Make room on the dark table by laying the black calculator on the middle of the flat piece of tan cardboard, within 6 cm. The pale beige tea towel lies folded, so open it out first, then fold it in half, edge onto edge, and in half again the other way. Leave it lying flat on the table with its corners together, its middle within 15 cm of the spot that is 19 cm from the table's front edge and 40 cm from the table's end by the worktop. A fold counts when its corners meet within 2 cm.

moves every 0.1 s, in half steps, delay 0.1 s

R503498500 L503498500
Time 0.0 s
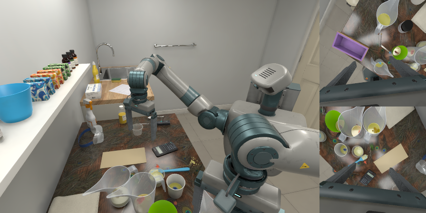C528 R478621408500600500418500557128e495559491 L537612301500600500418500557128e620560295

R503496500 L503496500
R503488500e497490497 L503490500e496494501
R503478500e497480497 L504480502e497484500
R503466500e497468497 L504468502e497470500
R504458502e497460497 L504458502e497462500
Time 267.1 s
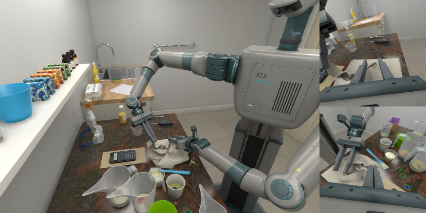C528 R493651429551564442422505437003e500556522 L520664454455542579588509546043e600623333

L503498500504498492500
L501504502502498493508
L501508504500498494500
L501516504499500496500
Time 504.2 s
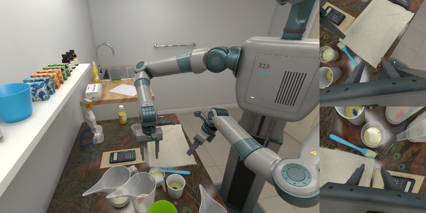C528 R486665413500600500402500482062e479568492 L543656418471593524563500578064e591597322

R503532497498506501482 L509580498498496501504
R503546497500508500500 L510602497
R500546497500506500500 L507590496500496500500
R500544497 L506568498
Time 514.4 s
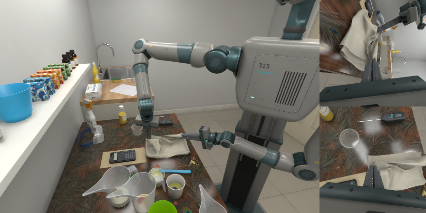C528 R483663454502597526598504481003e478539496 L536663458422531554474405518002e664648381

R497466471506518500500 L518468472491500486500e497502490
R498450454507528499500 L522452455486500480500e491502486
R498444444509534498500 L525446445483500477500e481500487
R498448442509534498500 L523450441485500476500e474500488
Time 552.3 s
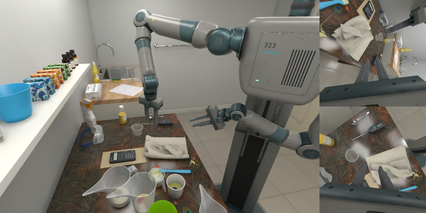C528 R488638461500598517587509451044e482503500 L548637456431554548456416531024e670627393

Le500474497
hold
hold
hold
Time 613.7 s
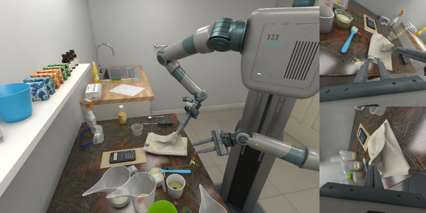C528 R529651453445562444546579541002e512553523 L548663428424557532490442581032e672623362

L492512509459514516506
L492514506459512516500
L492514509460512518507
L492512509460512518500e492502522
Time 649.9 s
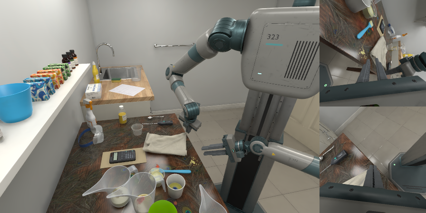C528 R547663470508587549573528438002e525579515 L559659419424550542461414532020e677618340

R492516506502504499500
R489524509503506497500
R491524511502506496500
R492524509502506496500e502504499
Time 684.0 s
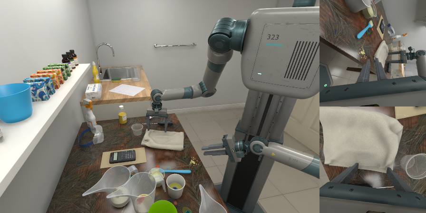C528 R496675489500600500401500517110e579602504 L559659419424550542461414532020e677618340

R511450483e505498503
R520440468e509500498
R526438460e510502497
R521452466e506500498
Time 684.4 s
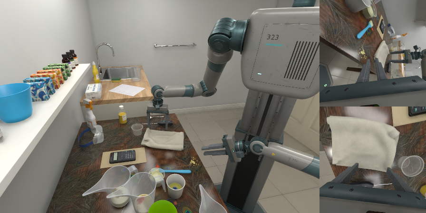C528 R498666486500600501401500517110e580601505 L559659419424550542461414532020e677618340

hold
hold
hold
hold
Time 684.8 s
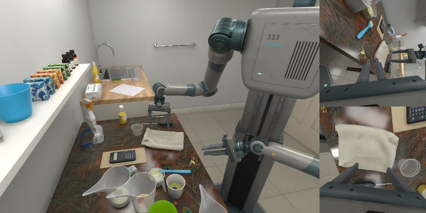C528 R500661482500600501401500517110e581601505 L559659419424550542461414532020e677618340

R478498471500500500477
R458500444500500500460
R440500422500500500474
R437500419500500500471e420534455
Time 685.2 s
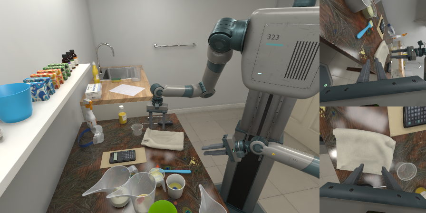C528 R495662477500600500401500517063e577603503 L559659419424550542461414532020e677618340

R436500418e417526460
R439500421500500500477e413510477
R444502427e418502483
R453504438500500500497e431504477
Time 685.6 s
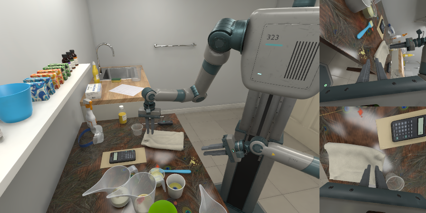C528 R484662463500600501401500517017e562607497 L559659419424550542461414532020e677618340

R462510448e451510470
R472512461e467512473
R482518476e483508480
R491520486e494506487
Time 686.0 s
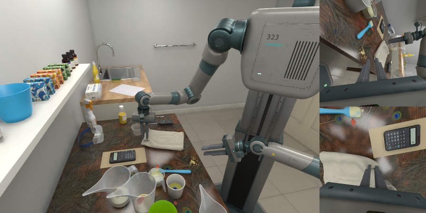C528 R477664454500600501401500517014e552608493 L559659419424550542461414532020e677618340

R499524496e504504492
R502526499
R503526500
R500526500
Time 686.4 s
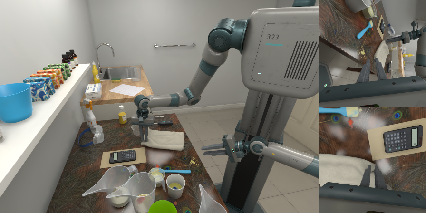C528 R476669453501600501401500517014e551609491 L559659419424550542461414532020e677618340

R503526500
R503524500
R503516500
hold
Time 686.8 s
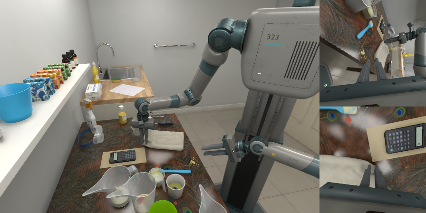C528 R476674453500600501401500517014e552610490 L559659419424550542461414532020e677618340

hold
R501496502
R501484502
R504466502
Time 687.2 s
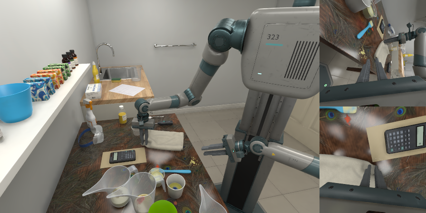C528 R476674453500600501401500517014e552610490 L559659419424550542461414532020e677618340

R510446505
R519432510
R528418518e501468557
R536414522e492446583
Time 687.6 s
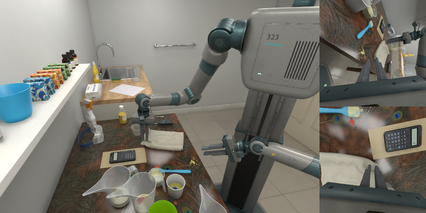C528 R477667454500600501401500517014e552608492 L559659419424550542461414532020e677618340

R528436518e488448576
R518466509
hold
hold
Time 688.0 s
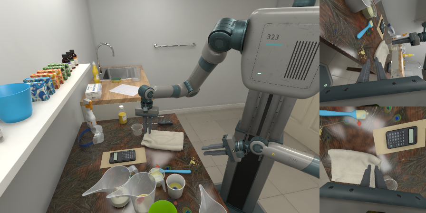C528 R482655457500600501401500517014e551601503 L559659419424550542461414532020e677618340

hold
R518502506500514500504e515496511
R535504510500530500507e530492520
R548508514500542500500e542488528
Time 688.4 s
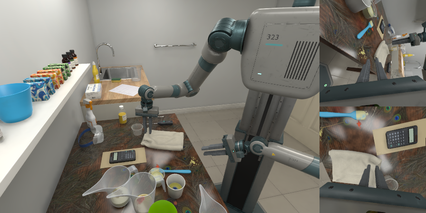C528 R482655457500600501402500518018e551601504 L559659419424550542461414532020e677618340

R551506514498546501504e545488525
R551508514500546500500e553498513
R550506513500546500504
R552508511500544500500
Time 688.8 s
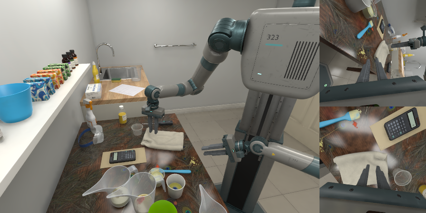C528 R491657460500600501411500546029e559599508 L559659419424550542461414532020e677618340

R550508513500544500503
R551508514500544500500
R551508514500546500504
R551508514500546500500
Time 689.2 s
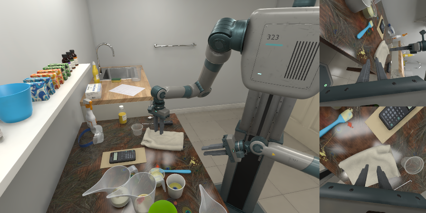C528 R500659462500600500427500568036e571602505 L559659419424550542461414532020e677618340

R551508514500546500504
R550508513500544500500
R550508513502544499503
R550508513502544499500e567512459
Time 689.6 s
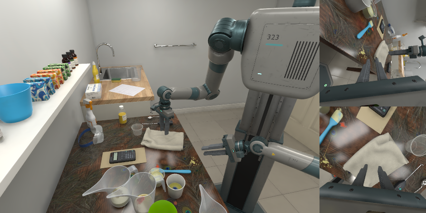C528 R508661464500600500448500586043e583604500 L559659419424550542461414532020e677618340

R550508513500546500504
R550508513500546500500
R550508513500546500504
R550508513500544500500
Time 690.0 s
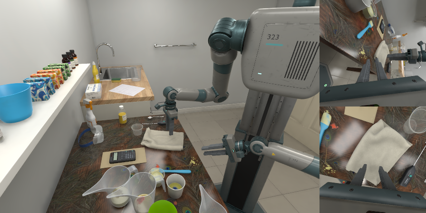C528 R516662466500600500471500596047e595606493 L559659419424550542461414532020e677618340

R550508513500544500503
R550508516503544500500
R550510513502544499500e558492469
R546514511502536499500e549482493
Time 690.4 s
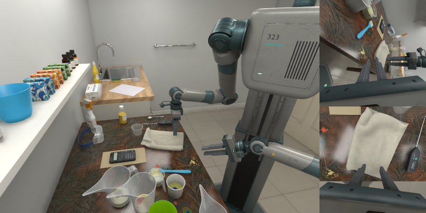C528 R525664469500600500501500600054e607606485 L559659419424550542461414532020e677618340

R542520509500528500500e543474514
R535528507e537476513
R531532508500508500503
R519524505
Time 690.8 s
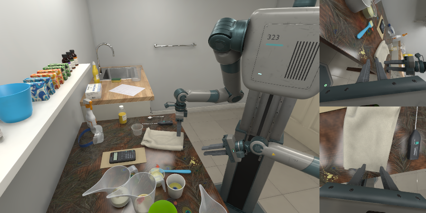C528 R532668471500600500516500599055e615602485 L559659419424550542461414532020e677618340

R510512502
hold
hold
hold
hold
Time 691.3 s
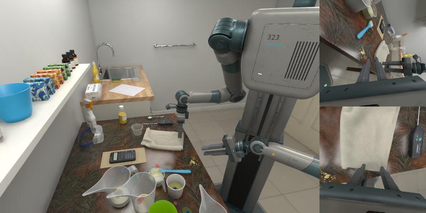C528 R534670471501600500517500599057e617601485 L559659419424550542461414532020e677618340

hold
R502506499
R502512499
R503518497
R503518500
R503520500e501496504
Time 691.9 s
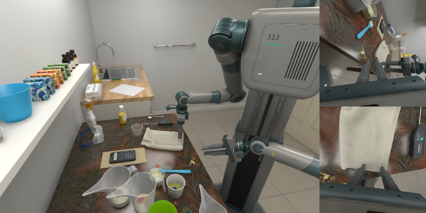C528 R534671471501600500517500599057e617602484 L559659419424550542461414532020e677618340

R502518499e499494511
R502512499e499492514
R502504499500500500494e501496507
R501500502
